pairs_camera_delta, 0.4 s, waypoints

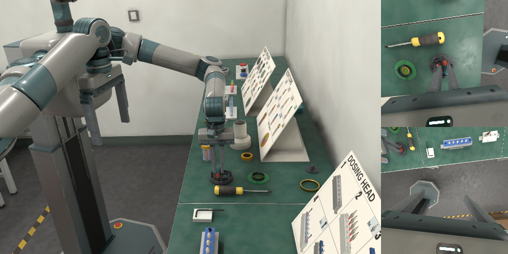R -215 5 958, 8 90 44, -37 44 -82, 128. L 106 160 1336, 9 90 44, -99 4 12, 17. Base. Camera 780, -9 -90 -44

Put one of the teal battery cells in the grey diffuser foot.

R: position x=+0 y=+0 z=+0 rotation rx=-0.1 ry=+0.0 rz=+0.0 | L: position x=-3 y=-5 z=-3 rotation rx=-0.1 ry=+0.0 rz=+0.0 | base forward=+0 left=+1 turn_left=+0.0
